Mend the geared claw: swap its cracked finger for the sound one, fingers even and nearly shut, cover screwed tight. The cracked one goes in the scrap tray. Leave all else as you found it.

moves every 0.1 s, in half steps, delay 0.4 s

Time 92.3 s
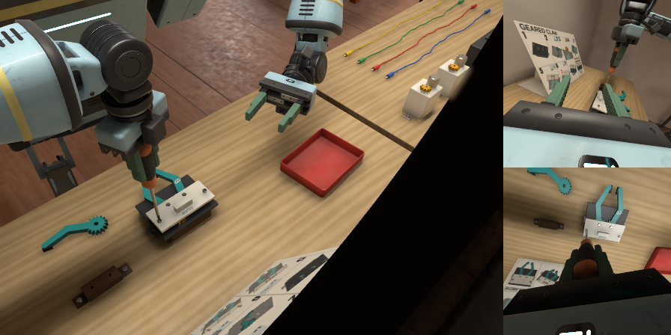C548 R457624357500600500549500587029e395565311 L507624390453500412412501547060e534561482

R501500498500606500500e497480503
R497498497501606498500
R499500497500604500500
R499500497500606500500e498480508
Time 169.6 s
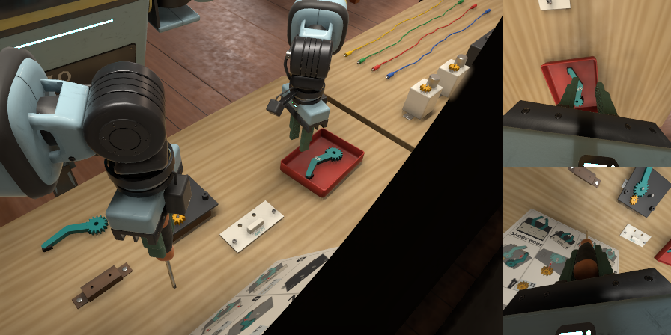C548 R471614317500600500514500599029e395564311 L526653405501600500456500590032e537588480

L417500469499506502500
L417504469499506502500
L420500468500506500500e496506413
L420498468500506500500
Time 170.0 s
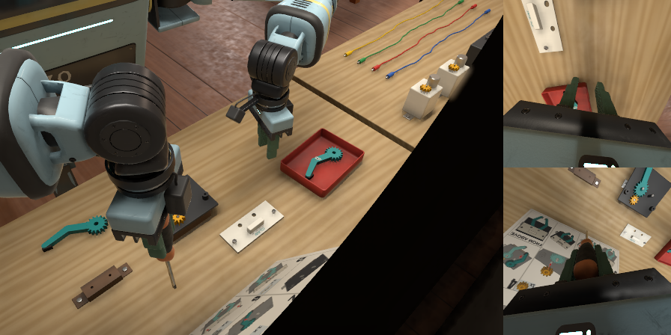C548 R472615317500600500514500599029e395564311 L510652398500600500459500591032e540589467

L422496469500504500500
L424496469499504502500
L421500471499506502500
L420502468500506500500e464504409
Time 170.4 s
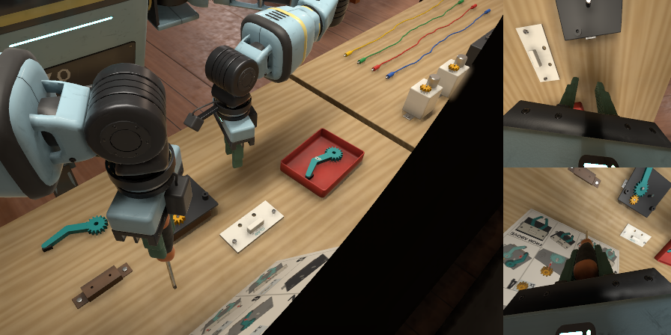C548 R472615317500600500514500599029e395564311 L490652390500600500463500593032e540590449

L418502467500506500500
L416500467499506502500
L414502468499506502500
L414504466
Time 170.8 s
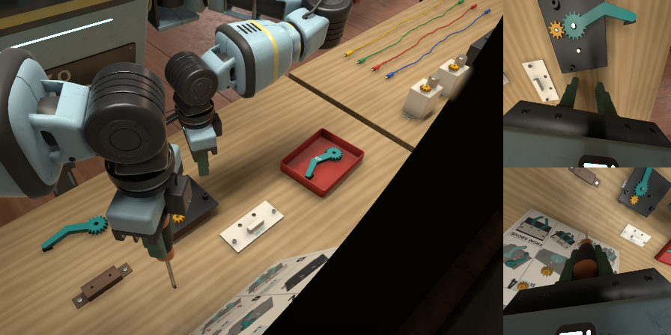C548 R472615317500600500514500599029e395564311 L476652385500600500466500594032e535592430

L416508467498504499500
L418510467500506500500e435506429
L419510470500506500500
L421510471499506502500
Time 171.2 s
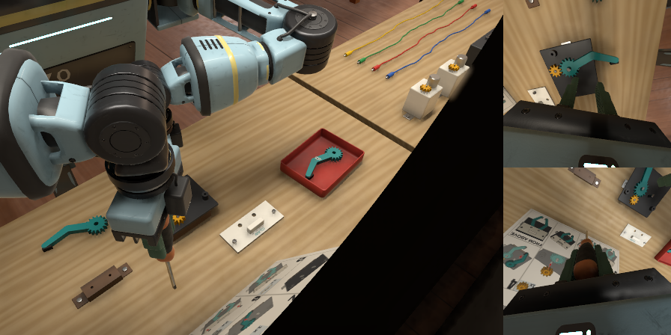C548 R471615317500600500514500599029e395564311 L458652378500600501470499595032e525594410

L422510469497506501500
L421512466498506499500
L425512465500504500500
L439518474
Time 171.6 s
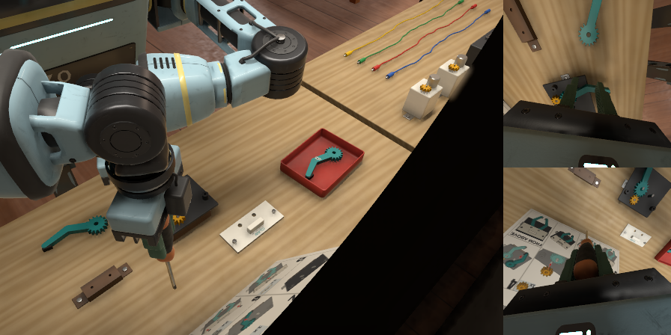C548 R471615317500600500514500599029e395564311 L437654370501600501474499597032e510596394

L457524484499502502500
L471532491
L479536493
L483532494
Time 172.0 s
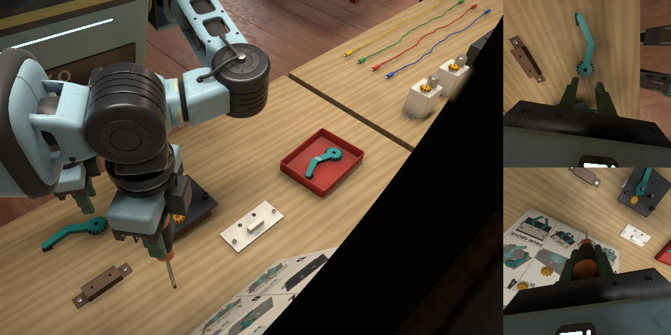C548 R472615317500600500514500599029e395564311 L423656363501600500478500598032e494598384

L485522495
L493512496
hold
hold
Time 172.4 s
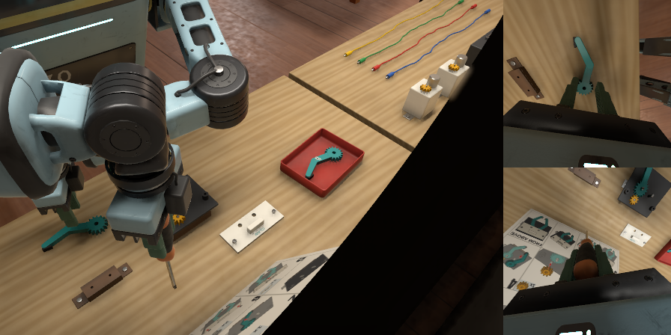C548 R472615317500600500514500599029e395564311 L414662360500600500479500598032e487602382

hold
L502504501
L504508501
L503514503
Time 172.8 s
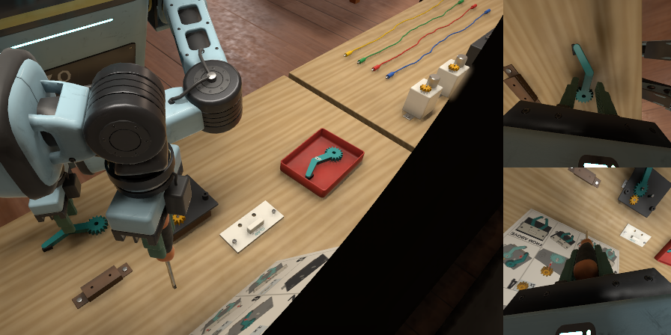C548 R472615317500600500514500599029e395564311 L411666359500600500479500598032e485604382

L503518503500502500500
L503520503
L503520503500500500503
L504518501
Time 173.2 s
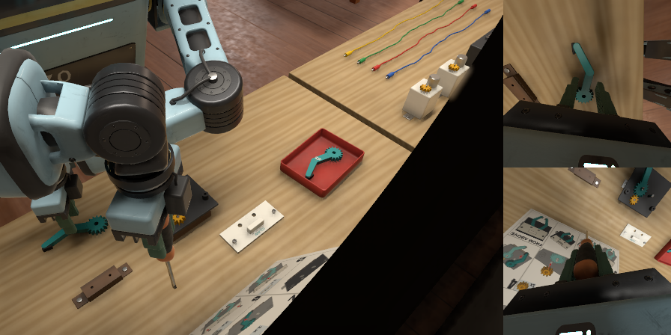C548 R472615317500600500514500599029e395564311 L412667359500600500479500598032e485604382

L503514499500500500496
L501512498
L500508500
L500504500
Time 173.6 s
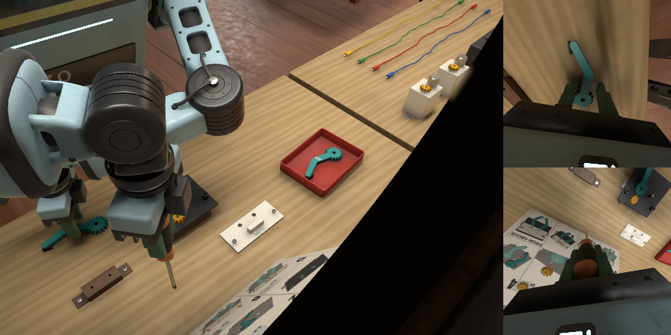C548 R472615317500600500514500599029e395564311 L413671360500600500480500598035e486606383

hold
hold
hold
hold
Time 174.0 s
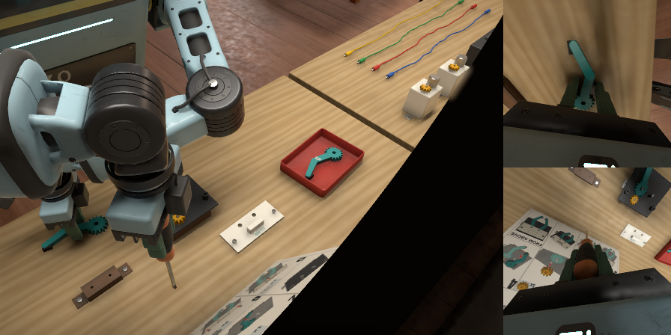C548 R472615317500600500514500599029e395564311 L413674360500600500480500598031e486608383

hold
L500500500500500500491
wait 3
L500500500500500500478
hold
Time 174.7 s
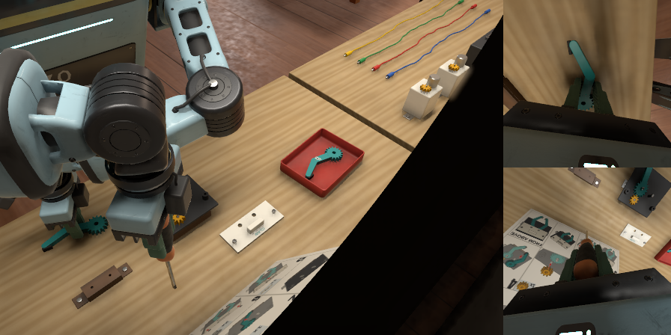C548 R472615317500600500514500599029e395564311 L413674360500600500480500598022e486608383

hold
hold
hold
hold
hold
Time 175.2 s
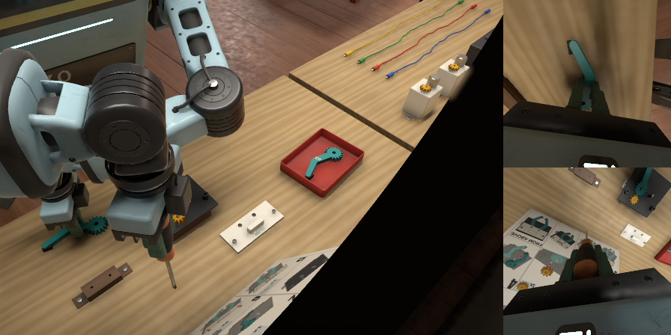C548 R472615317500600500514500599029e395564311 L413674360500600500480500598015e486608383

hold
L499492502
L499484502
L502472501
L503462503500504500500
L510450507500510500500
L517444514499516497500
L525448514501520498500
L531458514501524498500
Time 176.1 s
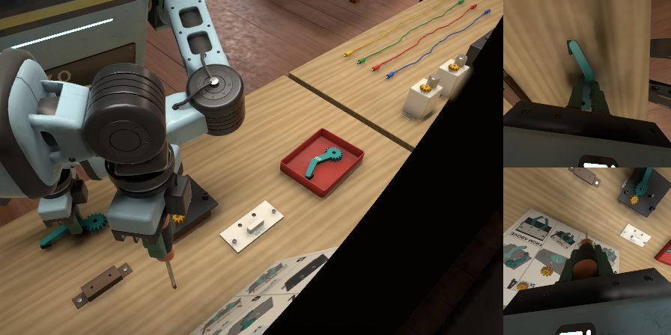C548 R472615317500600500514500599029e395564311 L413670360500600500480500598015e486606383

L537474514500528500500
L543488516500532500500
L545496517502534501500
L544498518502534501500
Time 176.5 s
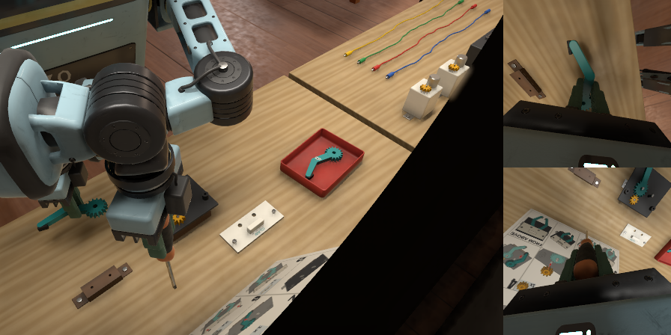C548 R472615317500600500514500599029e395564311 L415661362500600499489501599015e490599383

L543500518500534500500
L543500518500534500500
L544500520501534498500
L544498520501534498500
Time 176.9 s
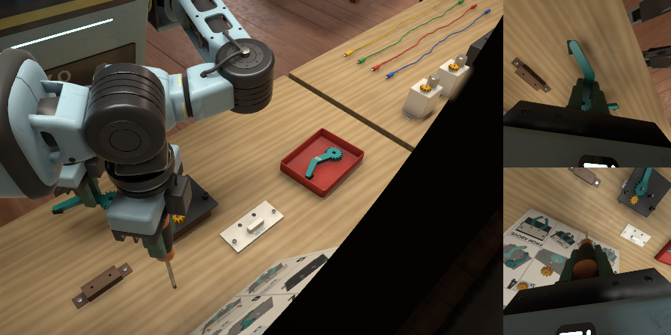C548 R472615317500600500514500599029e395564311 L425656366500600500514500599015e499596387

L543498518500534500500
L543496518500534500500
L543496518500534500500
L544496518500534500500
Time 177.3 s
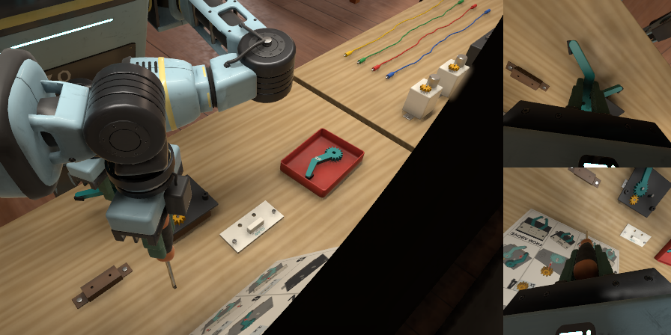C548 R472615317500600500514500599029e395564311 L433656369500600500536500593015e508594392

L544498520503534499500
L543498522503536499500e533482536
L544498520500536500500
L544498518500532500500
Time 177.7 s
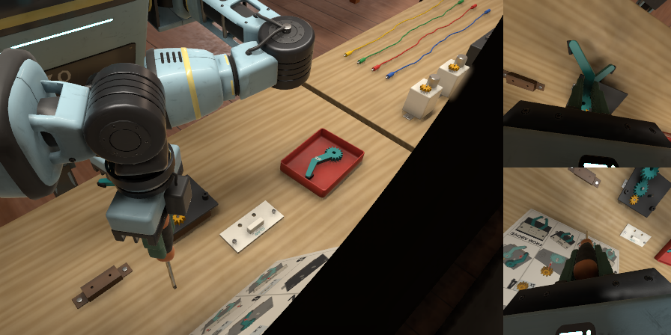C548 R472615317500600500514500599029e395564311 L444655374500600499561501579015e516592399

L537502516500526500500
L528506511501520498500
L522512509501514498500
L518516510500510500500
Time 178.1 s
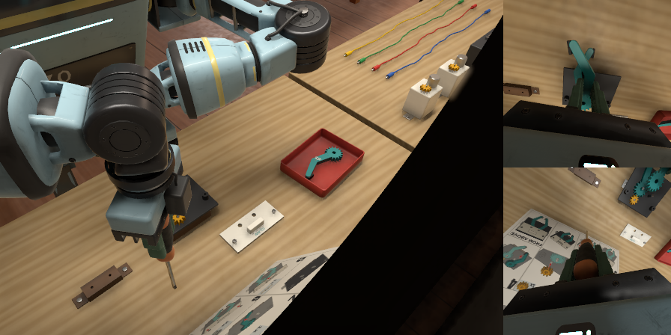C548 R471615317500600500514500599029e395564311 L453654378500600500580500560015e524589408

L514516509500508500500
L511512506500506500500
L506508502
hold
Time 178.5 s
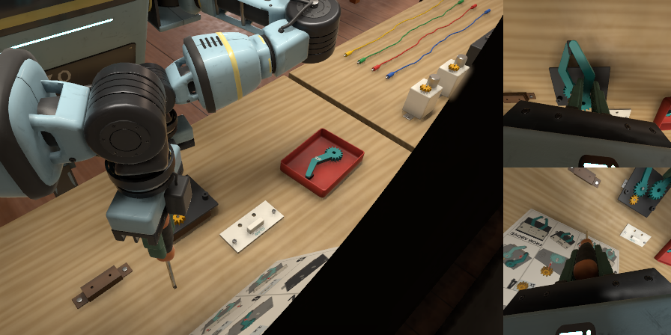C548 R472615317500600500514500599029e395564311 L460656381501600500588499547015e528589414

hold
hold
L502500501
L503504499
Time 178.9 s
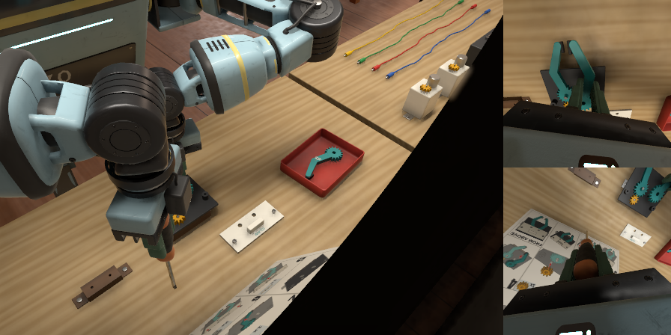C548 R472615317500600500514500599029e395564311 L462659382500600500590500543015e530590417

L503508499
L502508501
L502508501
L500506500
hold
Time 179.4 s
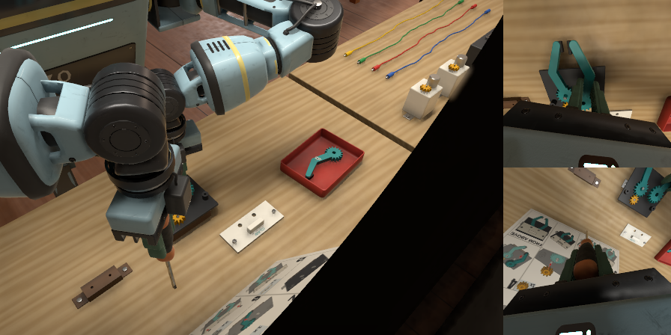C548 R472615317500600500514500599029e395564311 L463659382500600500590500543015e530590417

hold
hold
L500502500
L500504500
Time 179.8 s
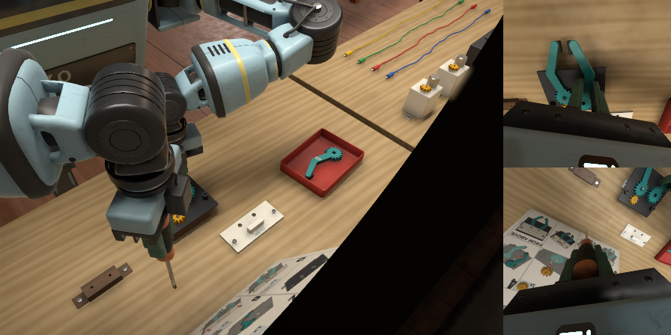C548 R472615317500600500514500599029e395564311 L463661382500600500590500543015e530591418

L500506500
L500508500
L500508500
L500508500
L502506501
L501506498
L501506498
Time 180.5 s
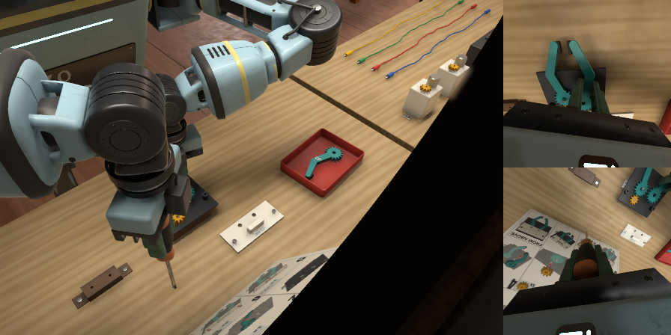C548 R472615317500600500514500599029e395564311 L463662382501600500590500543015e530592417

L501506498
hold
L501502498
L501502498
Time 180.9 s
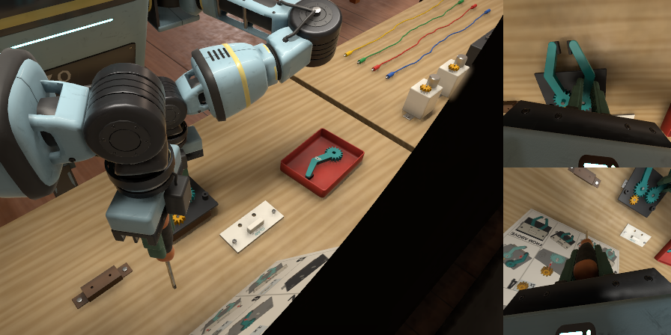C548 R471615317500600500514500599029e395564311 L463663382500600500590500543015e530593418

hold
hold
L500502500
L500506500
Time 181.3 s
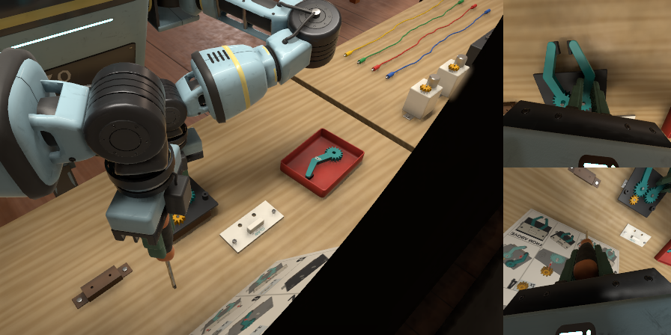C548 R471615317500600500514500599029e395564311 L463664382500600500590500543015e529594417

L500506500
L500506500
hold
L500504500
hold
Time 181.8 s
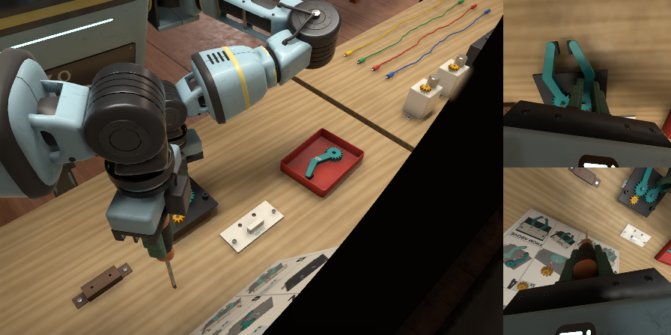C548 R471615317500600500514500599029e395564311 L463665382501600500590500543015e529594417

hold
hold
L500504500500500500516
hold
hold
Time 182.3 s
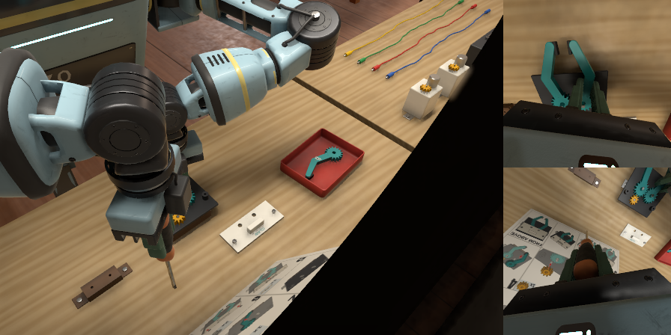C548 R472615317500600500514500599029e395564311 L463666382500600500590500543015e529595417

hold
L500496500
L502490501
L502482501
L500476500
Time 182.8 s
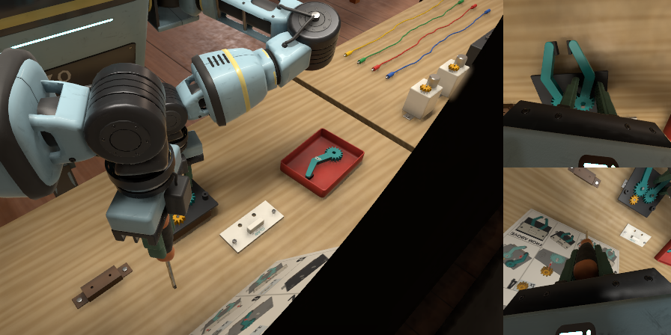C548 R472615317500600500514500599029e395564311 L463666382500600500590500543031e529595417

L503470497500500500505
L511466493500498500500e506470506
L523466486500492500500
L541468477500488500500
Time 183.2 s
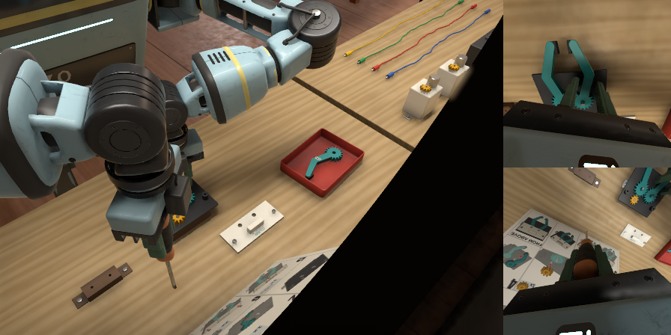C548 R472615317500600500514500599029e395564311 L463664382500600500590500543031e530594418

L558478468500484500507
L571494462500482500500
L577504462500484500505
L579508462500484500500
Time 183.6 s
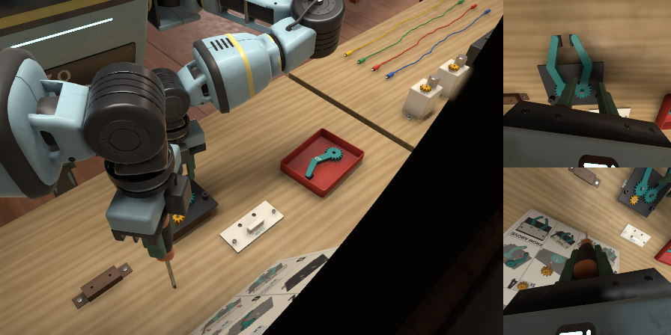C548 R471615317500600500514500599029e395564311 L465657381500600499589500545036e531588419

L579506462500482500505
L579504462500482500500
L572508464498486499500e503496509
L557518472498490499500
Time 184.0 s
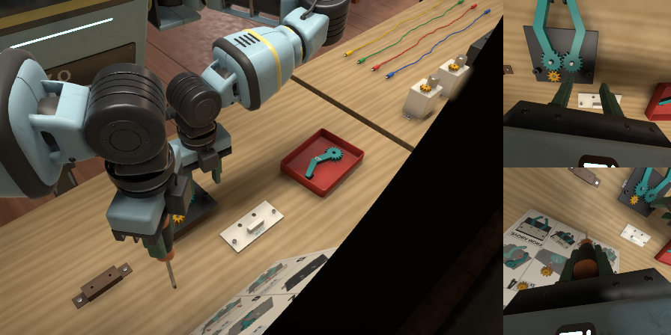C548 R472615317500600500514500599029e395564311 L480655373500600500583500556048e534587426

L540526481501494498500
L526536485
L516536488498498499505
L512528495498500499500
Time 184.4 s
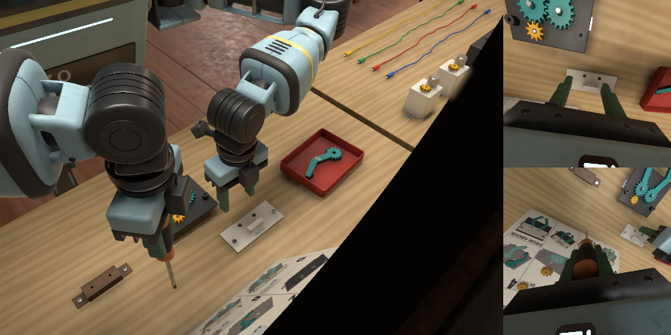C548 R472615317500600500514500599029e395564311 L496656365500600500576500565053e536587430

L508516501
L502506501500500500497
L500502500
hold
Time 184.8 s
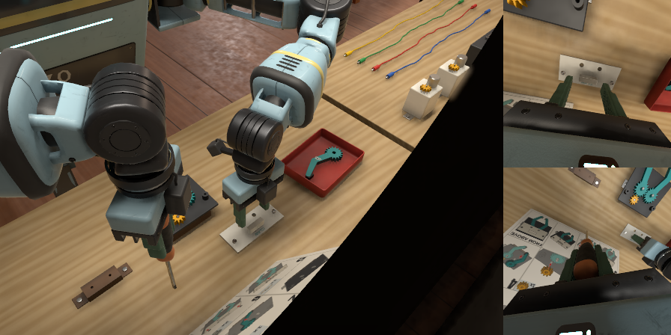C548 R472615317500600500514500599029e395564311 L503663362500600500574500568053e535590429

hold
hold
hold
L500504500
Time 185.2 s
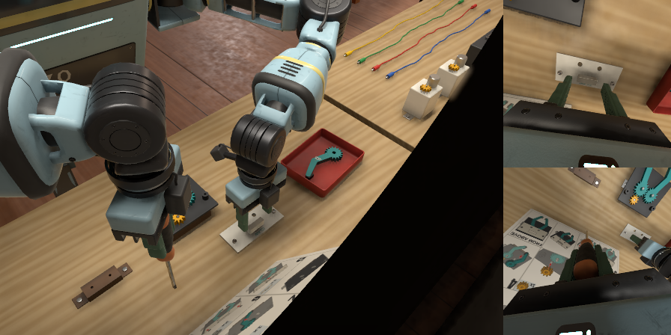C548 R472615317500600500514500599029e395564311 L504665362500600500574500568055e535591430

L501508498500500500503
L501514498
L501518498500500500494
L503520499
L503516499500500500495
L503514499
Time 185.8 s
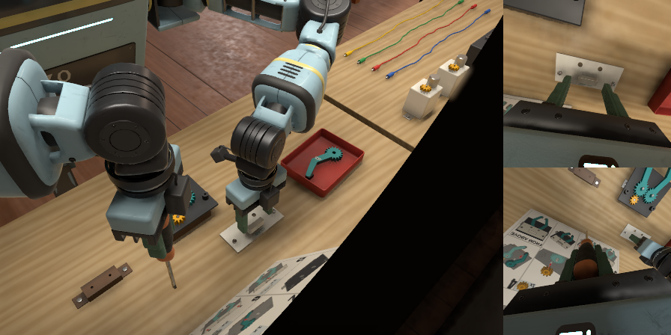C548 R472615317500600500514500599029e395564311 L504666362500600500574500568058e535591429

L500512500
L500512500
L500508500
L500504500
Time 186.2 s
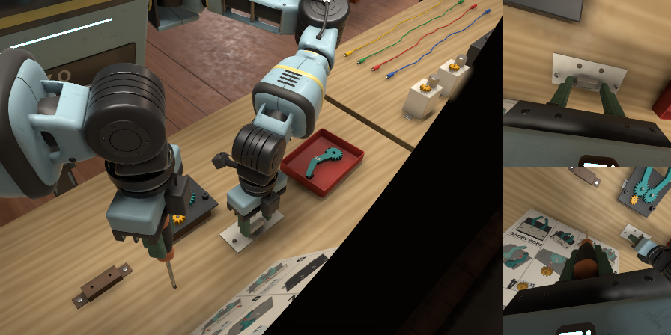C548 R472615317500600500514500599029e395564311 L504670361500600500574500568051e535593429

hold
L500500500500500500460
L500500500500500500460
L500500500500500500460
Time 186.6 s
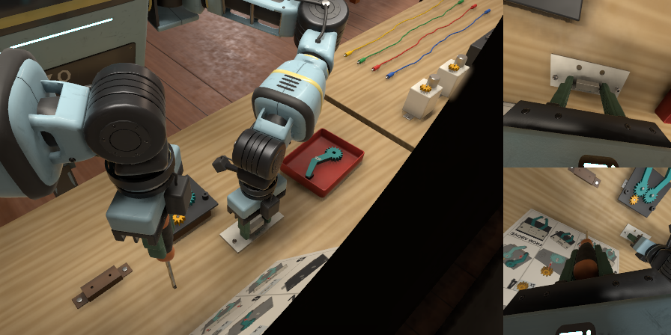C548 R472615317500600500514500599029e395564311 L504672361500600500574500568051e534595429

L500500500500500500490
L500500500500500500490
L500500500500500500490
hold
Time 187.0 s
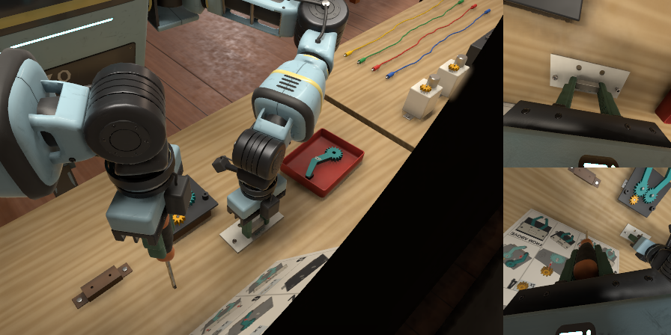C548 R472615317500600500514500599029e395564311 L504672361500600500574500568039e534595429

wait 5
L500496500
L500492500
L500488500
L500486500
L497474501
L495460503
L493450502
L491448501
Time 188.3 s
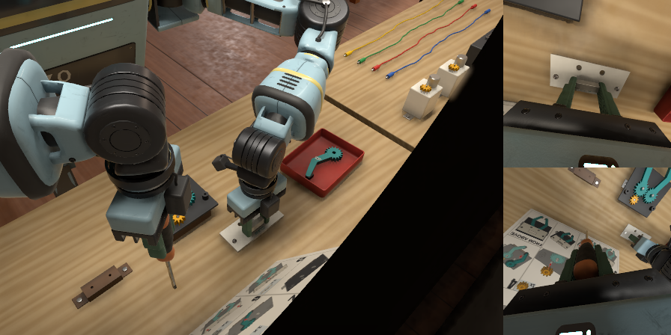C548 R472615317500600500514500599029e395564311 L504671361500600500574500568039e535594429

L470460503
L448474504e493482481
L437484505500500500500
L437486507
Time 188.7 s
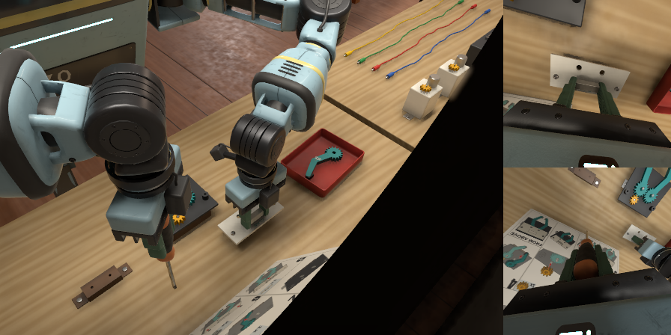C548 R472615317500600500514500599029e395564311 L504663362500600500574500568039e535590430

L434486508
L432484508
L437490507
L443498507
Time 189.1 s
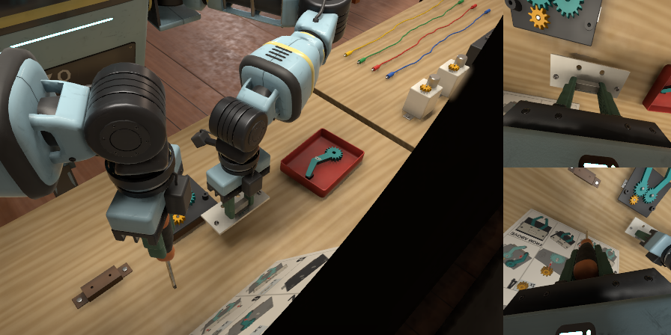C548 R472615317500600500514500599029e395564311 L494657362500600499574500568039e534587427

L445502508
L447504508
L460506508
L473510504
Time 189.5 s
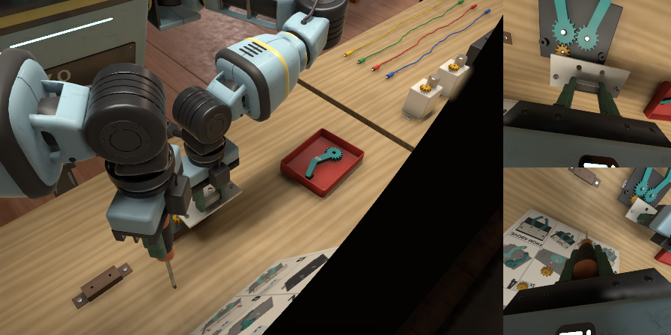C548 R472615317500600500514500599029e395564311 L480654364500600499573500568039e532586420

L484512503
L491510501
hold
hold
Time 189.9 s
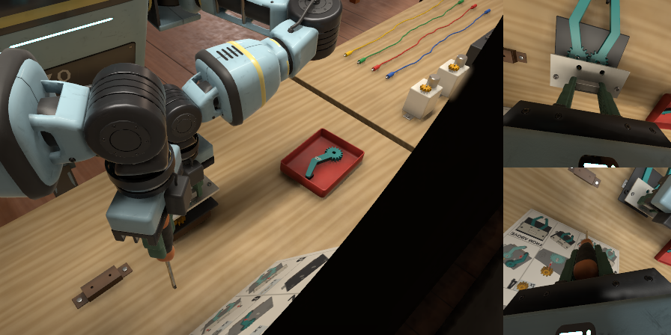C548 R471615317500600500514500599029e395564311 L470655366500600500574500568039e528588415

hold
L503502499
L503506497
L503508499
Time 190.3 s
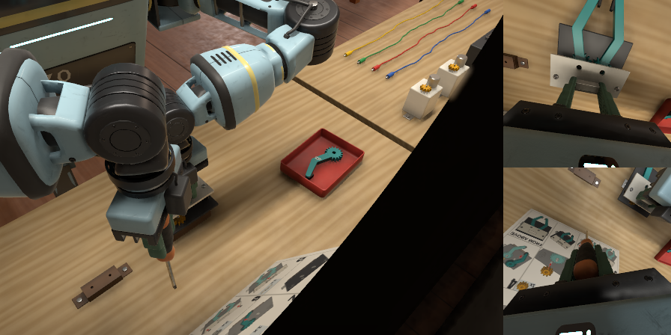C548 R472615317500600500514500599029e395564311 L467657366500600500574500568039e527589413

L500510500
L500510500
L501508498
hold
hold
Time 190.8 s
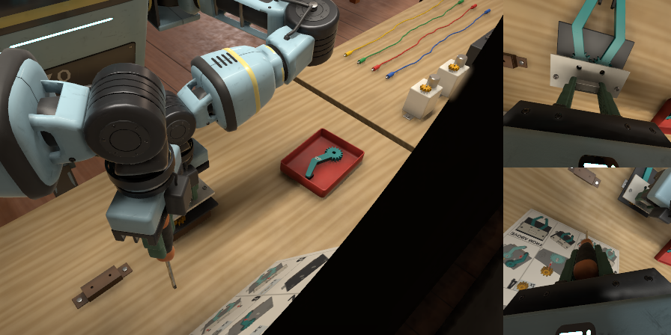C548 R472615317500600500514500599029e395564311 L468658366500600500574500568039e527590413

L500500500
hold
hold
hold
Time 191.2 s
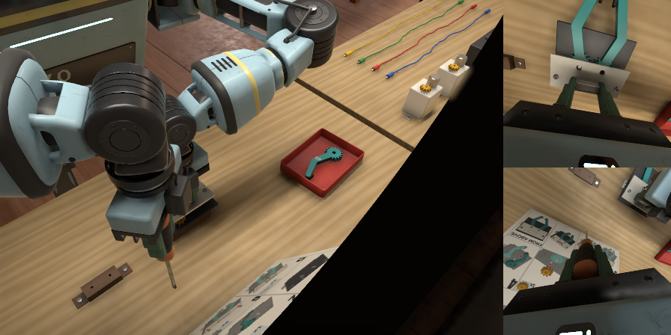C548 R471615317500600500514500599029e395564311 L468660366500600500574500568039e527591413

L500500500500502500500
L502502501e501494498
L502504501
L500504500
L500502500
L501504498
L501504498
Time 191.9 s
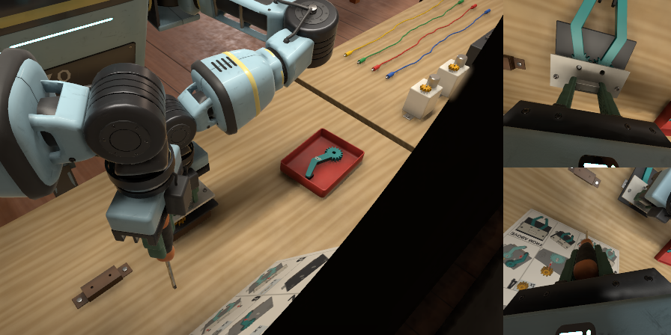C548 R472615317500600500514500599029e395564311 L468660366500600500574500567039e527590413

hold
L502502501
hold
L500502500
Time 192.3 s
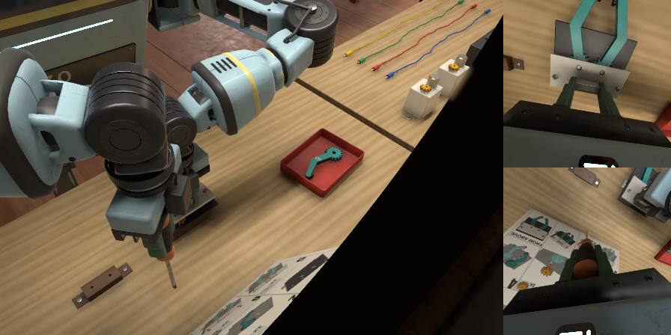C548 R472615317500600500514500599029e395564311 L468661366500600500574500567039e527590413

hold
hold
hold
hold
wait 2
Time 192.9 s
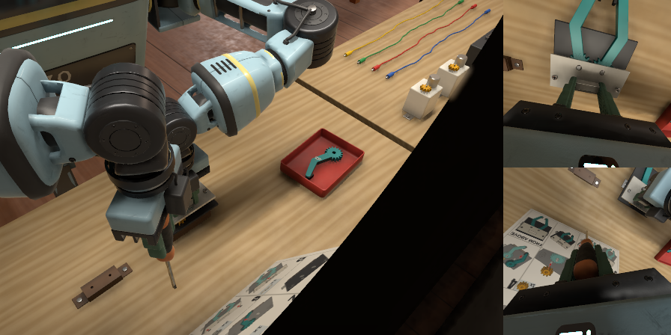C548 R472615317500600500514500599029e395564311 L468661366500600500574500567039e527591413

hold
L500500500498500499514
hold
L500500500500500500500
hold
L500498500
L500492500
L500482500
